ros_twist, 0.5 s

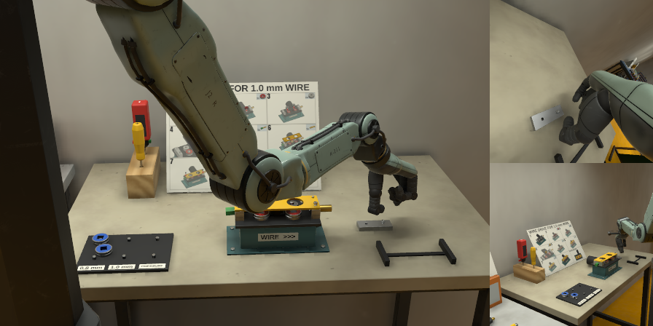R 740 49 54, -1 -14 -99, 100 -4 0, 24, tips 22 26 129, 22 86 131, 8 53 89, -13 49 79. Base. Camera -250 -601 699, 59 70 -42, 76 -65 -1

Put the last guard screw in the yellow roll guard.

twist: {linear: {x: 0.001, y: 0.014, z: -0.062}, angular: {x: -0.01, y: 0.00, z: 0.00}}
gripper: {position: 0.015}
thumb: {thumb_x: 0.000, thumb_y: 0.003, thumb_z: -0.002}
index: {index_x: 0.002, index_y: -0.012, index_z: -0.001}
middle: {middle_x: 0.000, middle_y: 0.000, middle_z: -0.003}
ring: {ring_x: 0.000, ring_y: 0.000, ring_z: -0.002}
cmd_vel: {linear: {x: 0.000, y: 0.000}, angular: {z: 0.000}}
